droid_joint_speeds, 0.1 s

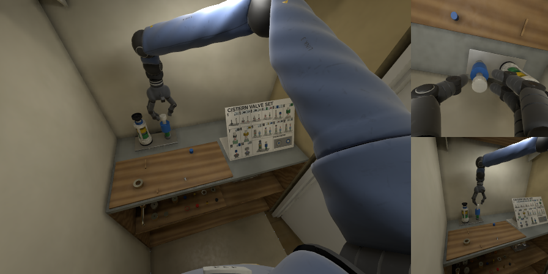R joints 109 9 -114 82 -69 18 61, 865 74 1035, 7 2 -100, -21 98 1, 44, tips 0 -34 176, 15 33 178, -15 32 178. Torso joints 723. Camera 139 -18 1542, 70 -14 -70, -19 -98 0

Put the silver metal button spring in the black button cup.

[0.02, 0.16, -0.01, 0.57, 0.14, -0.20, 0.34, 0.71, 0.000, 0.000, 0.000, 0.000, 0.000, 0.000, 0.000, 0.000, 0.000, 0.011]
